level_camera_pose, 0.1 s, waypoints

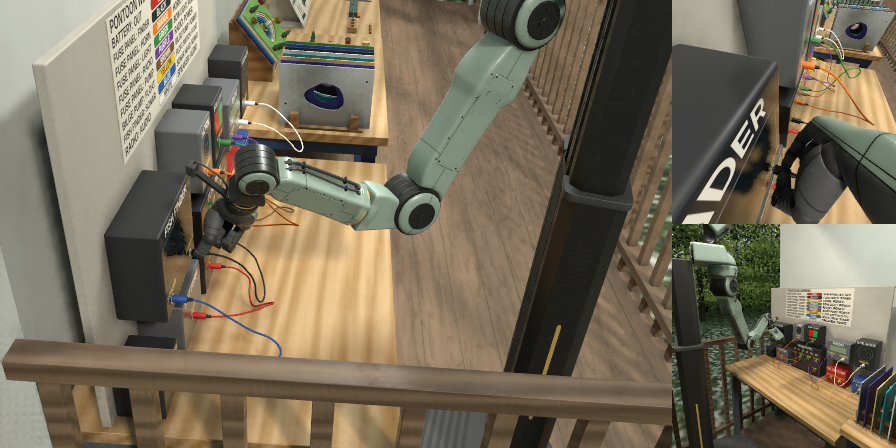R -219 776 1061, -46 84 -28, 7 34 94, 0, tips 22 42 128, 24 68 131, 8 54 76, -13 51 68. Base. Camera 964, 3 54 84, 100 -6 0
R445694515454584472507534594000t500500500i500500500m500500500r500500500 B500500500

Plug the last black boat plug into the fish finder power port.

R442694515454584472507534594000t504519490i504480487r500500499
